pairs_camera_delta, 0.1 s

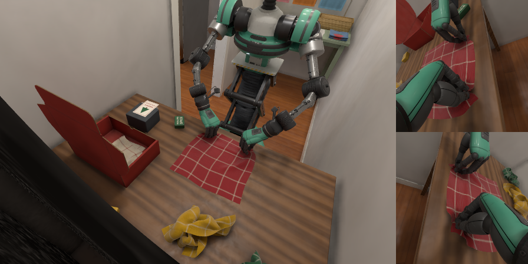R 68 8 961, -3 72 69, 60 57 -56, 0, tips 14 40 126, 21 49 125, 3 49 127, -13 47 122, -28 49 110. L 224 72 905, -5 72 69, 99 13 -7, 0, tips 15 -35 125, 21 -49 125, 3 -50 126, -13 -47 121, -28 -49 109. Base. Camera 694, 4 -71 -70

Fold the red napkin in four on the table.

R: position x=+0 y=+0 z=+0 rotation rx=+0.2 ry=+0.1 rz=+0.0 thumb thumb_x=+2 thumb_y=+13 thumb_z=-5 index index_x=+0 index_y=-6 index_z=-2 middle middle_x=+1 middle_y=-5 middle_z=-3 ring ring_x=+0 ring_y=+0 ring_z=+0 little little_x=+0 little_y=+0 little_z=+0 | L: position x=+1 y=+1 z=+0 rotation rx=+0.2 ry=+0.2 rz=-0.2 grip=+1 thumb thumb_x=+1 thumb_y=-16 thumb_z=-5 index index_x=+0 index_y=+4 index_z=-2 middle middle_x=+1 middle_y=+4 middle_z=-2 ring ring_x=+0 ring_y=+0 ring_z=+0 little little_x=+0 little_y=+0 little_z=+0 | base forward=+0 left=+0 turn_left=+0.0
